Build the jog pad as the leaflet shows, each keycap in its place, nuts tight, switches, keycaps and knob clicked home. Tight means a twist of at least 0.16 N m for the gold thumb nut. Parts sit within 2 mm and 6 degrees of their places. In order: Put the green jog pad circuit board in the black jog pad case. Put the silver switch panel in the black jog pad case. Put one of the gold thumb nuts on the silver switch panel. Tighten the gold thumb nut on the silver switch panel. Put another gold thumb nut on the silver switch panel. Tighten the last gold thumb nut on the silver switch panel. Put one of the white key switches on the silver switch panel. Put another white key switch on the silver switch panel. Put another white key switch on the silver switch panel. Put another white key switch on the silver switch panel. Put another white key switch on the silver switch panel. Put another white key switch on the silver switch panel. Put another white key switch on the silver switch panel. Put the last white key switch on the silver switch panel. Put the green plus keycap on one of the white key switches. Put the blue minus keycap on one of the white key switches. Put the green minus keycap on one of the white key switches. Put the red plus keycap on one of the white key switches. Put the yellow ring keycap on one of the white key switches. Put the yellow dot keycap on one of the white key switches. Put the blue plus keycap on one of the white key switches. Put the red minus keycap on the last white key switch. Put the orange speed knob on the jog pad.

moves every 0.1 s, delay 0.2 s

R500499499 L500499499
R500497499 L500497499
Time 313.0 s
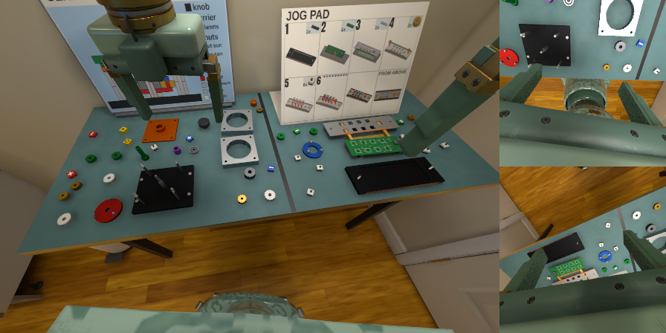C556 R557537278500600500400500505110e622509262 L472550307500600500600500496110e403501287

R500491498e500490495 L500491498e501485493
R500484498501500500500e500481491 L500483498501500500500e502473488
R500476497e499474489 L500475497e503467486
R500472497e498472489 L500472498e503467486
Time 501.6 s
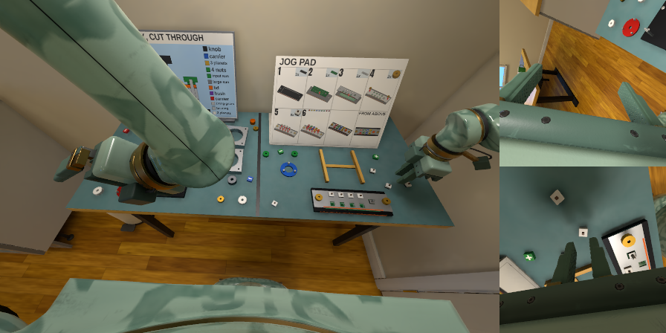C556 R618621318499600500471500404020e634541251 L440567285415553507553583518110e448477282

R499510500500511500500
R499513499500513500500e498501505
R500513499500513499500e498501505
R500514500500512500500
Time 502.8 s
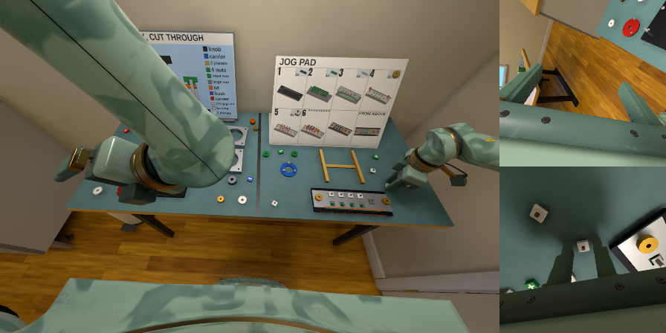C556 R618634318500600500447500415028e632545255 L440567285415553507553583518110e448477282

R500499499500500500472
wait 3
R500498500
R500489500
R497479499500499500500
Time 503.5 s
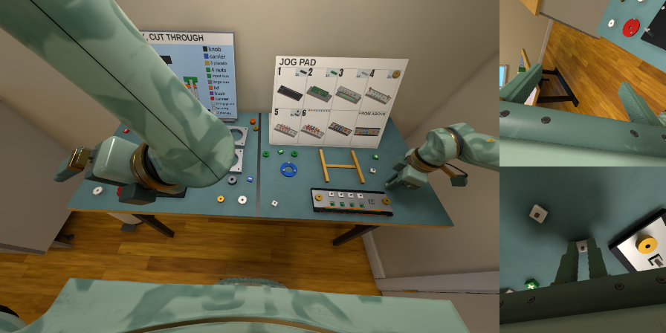C556 R618634318500600500447500415014e632545255 L440567285415553507553583518110e448477282

R486471495500495500500
R473469489500490500500
R460477484500487500500
R451488481499486500500
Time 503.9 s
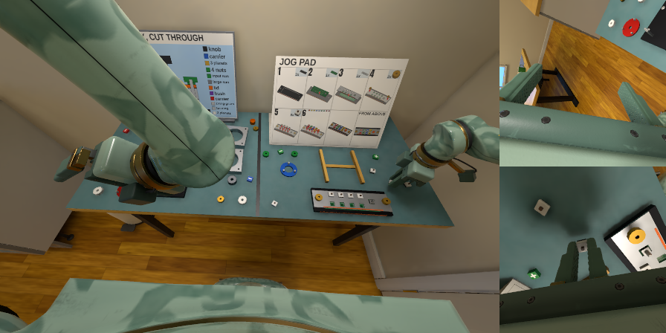C556 R615626317500600500450500414014e633542253 L440567285415553507553583518110e448477282

R447496480499485500500
R445499479499485500500
R445501479499485501500e492501519
R447502480499486501500e490502522
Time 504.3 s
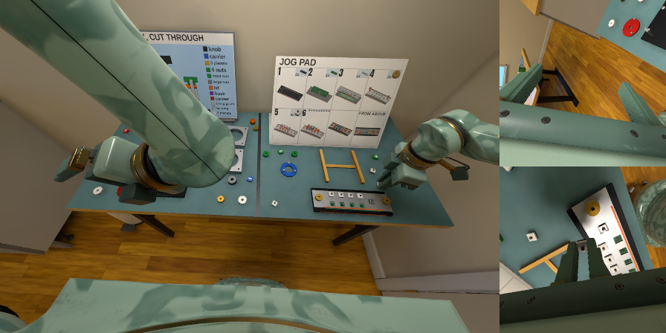C556 R597620310501600501468501405014e633541252 L440567285415553507553583518110e448477282

R453505482500487500500e489503523
R461509485500489500500
R475512492500493501500
R487513498
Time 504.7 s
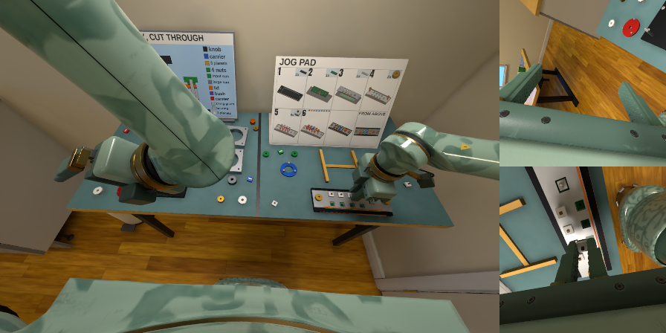C556 R575621302501600500488500401014e629542261 L440567285415553507553583518110e448477282

R494511501
R496509501
R497505501
hold
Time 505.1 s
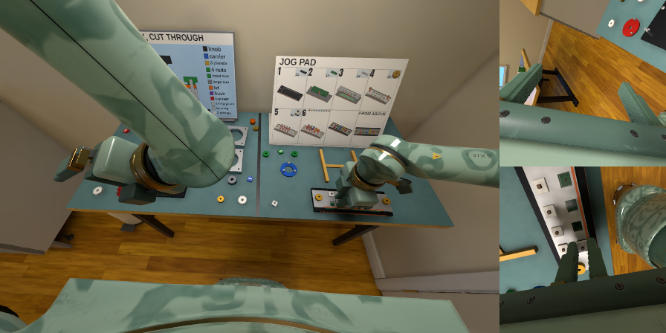C556 R567626300500600500494500400014e626545266 L440567285415553507553583518110e448477282

hold
hold
R499502501
R498505501500500499500
R497506501
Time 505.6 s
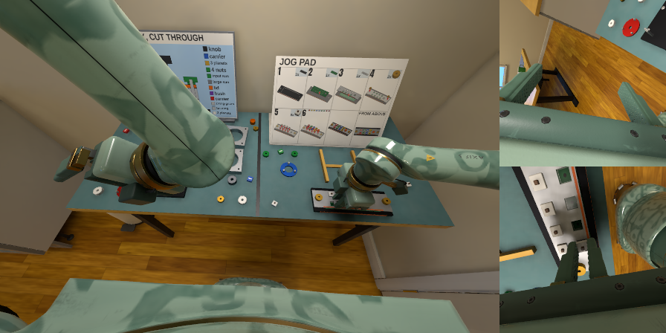C556 R566627301500600500494500400014e625546267 L440567285415553507553583518110e448477282

R497506501
R499505500
R501504499
hold
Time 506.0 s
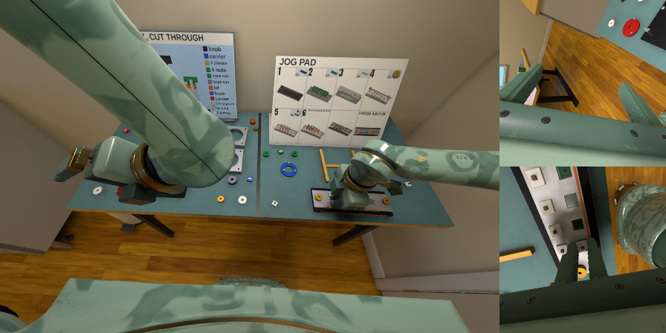C556 R565630301501600500494500400014e624547269 L440567285415553507553583518110e448477282

hold
R501504500
R501506500
R501509500
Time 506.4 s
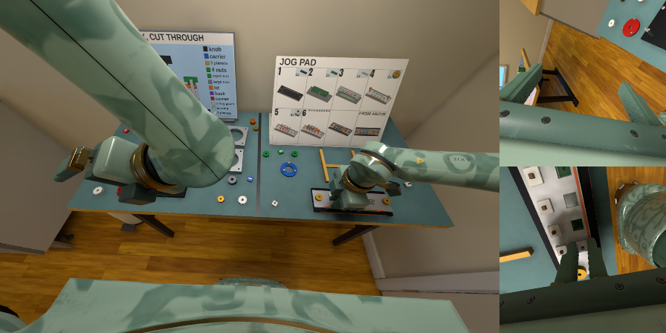C556 R565631301500600500494500400014e624548269 L440567285415553507553583518110e448477282

R501511500
hold
hold
R501505499
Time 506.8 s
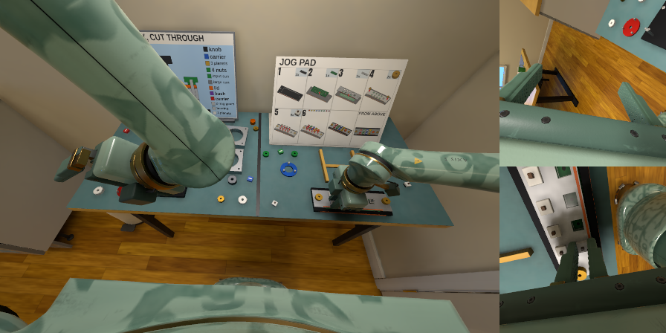C556 R565631302500600501494501400015e624548270 L440567285415553507553583518110e448477282

R501502499
R501499499
R501496499
hold
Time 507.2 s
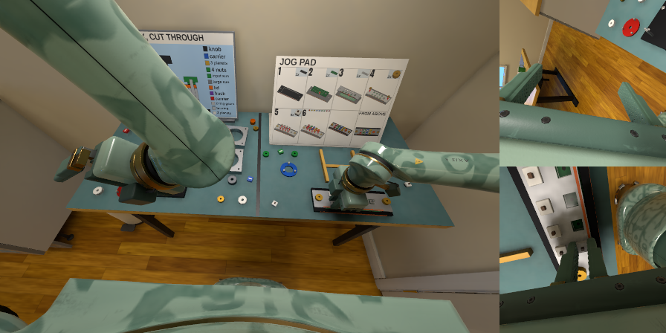C556 R565631301500600500494500400014e624548269 L440567285415553507553583518110e448477282

hold
hold
R500496501500501500510
R500496501500501500506
hold
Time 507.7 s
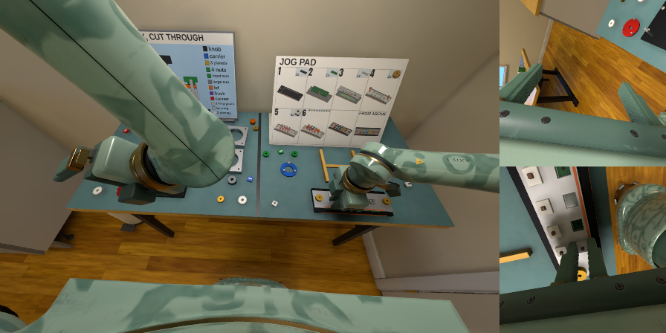C556 R565631301500600500495500400014e624548269 L440567285415553507553583518110e448476281

hold
hold
R500500499
R500500499
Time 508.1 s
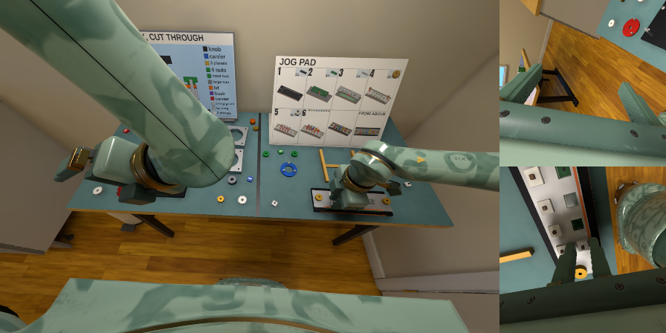C556 R565630301500600500494500400020e624548269 L440567285415553507553583518110e448477282

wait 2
R500488500
R502476501
R513474509500503500500
R525480517500507500500
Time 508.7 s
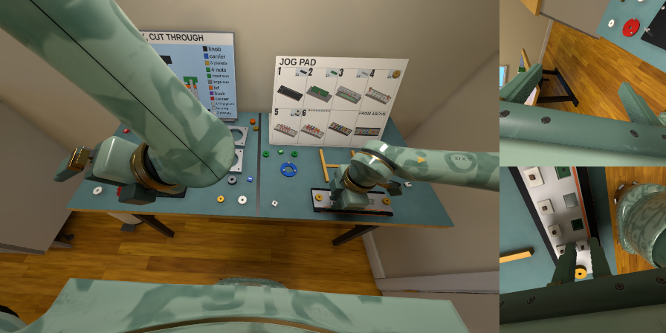C556 R565629301500600500494500400020e624547268 L440567285415553507553583518110e448477282

R535488524500509500500
R539495528500510500500e506492491
R540498529500510500500
R541499529500510500500
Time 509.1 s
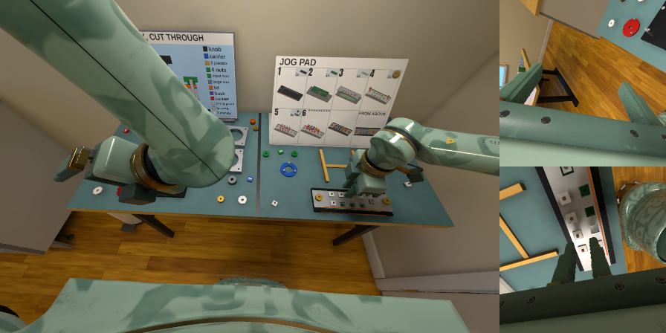C556 R575620308500600500485500401020e628542264 L440567285415553507553583518110e448477282

R541499529500510500500
R541499529501510500500
R541500529501509499500
R539501528501509499500
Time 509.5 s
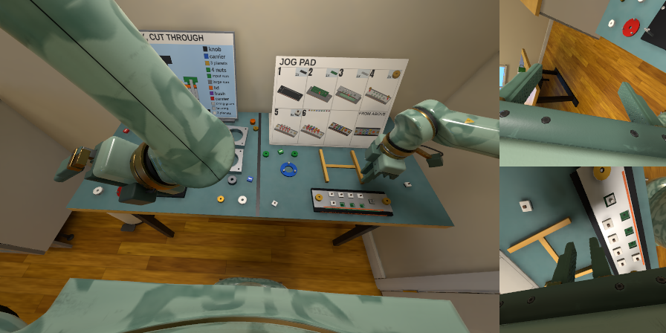C556 R592620320500600499471499404020e629541262 L440567285415553507553583518110e448477282

R531502523500508499500
R522503515500505500500
R511502507501502500500
R504501502501501499500
